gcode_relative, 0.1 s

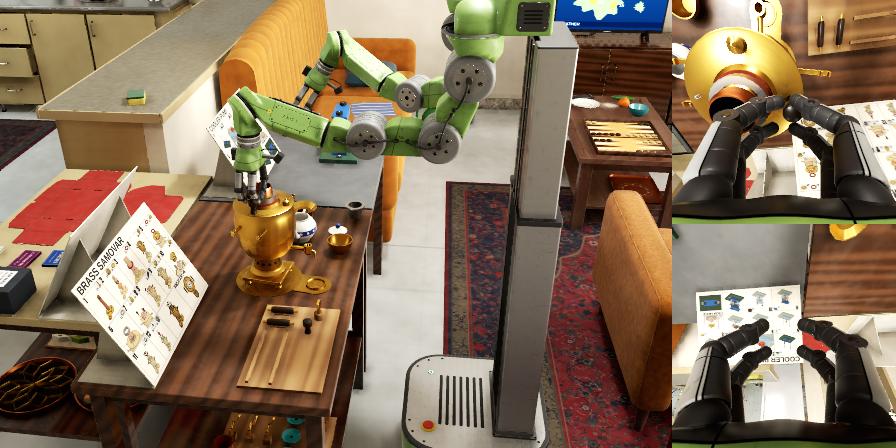R 630 -421 330, 52 -2 -85, 4 100 0, 30, tips 18 -23 147, 18 23 146, -18 23 147, -18 -23 146. L 641 172 292, 2 -1 -100, 12 99 0, 4, tips 20 13 145, 18 -7 143, -18 -14 145, -18 13 145. Base. Camera 163 1730 1111, 14 -86 -49, -99 -15 -2

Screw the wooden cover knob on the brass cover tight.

T1 G91 G1 X0.3 Y0.6 Z0.0 A0.0 B0.0 C0.0 S30.3
T2 G91 G1 X0.2 Y0.5 Z-0.2 A0.0 B0.0 C0.0 S36.5
T2 M100 (thumb) -1.1 2.4 0.4
T2 M100 (index) 0.0 -4.2 0.5
